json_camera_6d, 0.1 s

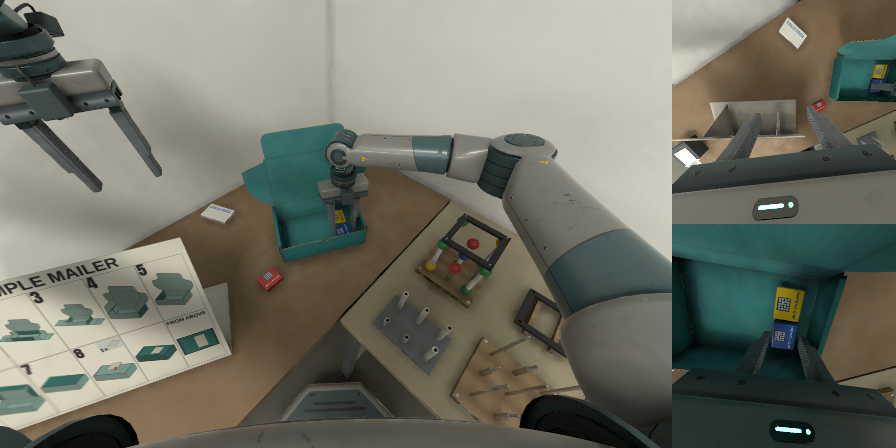R 22 2 757, 2 69 73, 96 -22 18, 54. L -373 -86 430, 0 64 77, 90 -33 28, 84. Base. Head -2 50. Camera 628, 0 -64 -77
{"right": {"position": [0.022, 0.002, 0.757], "rotation": [-0.283, -0.692, 0.664, 0.959, -0.215, 0.184], "gripper": 0.054}, "left": {"position": [-0.373, -0.086, 0.430], "rotation": [-0.433, -0.693, 0.576, 0.901, -0.333, 0.276], "gripper": 0.084}, "base": [0.000, 0.000, 0.000], "head": [-0.035, 0.872]}

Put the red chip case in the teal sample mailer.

{"right": {"position": [0.012, -0.026, 0.712], "rotation": [-0.283, -0.692, 0.665, 0.959, -0.215, 0.185], "gripper": 0.054}, "left": {"position": [-0.373, -0.086, 0.430], "rotation": [-0.433, -0.694, 0.576, 0.901, -0.333, 0.276], "gripper": 0.084}, "base": [0.000, 0.000, 0.000], "head": [-0.035, 0.871]}
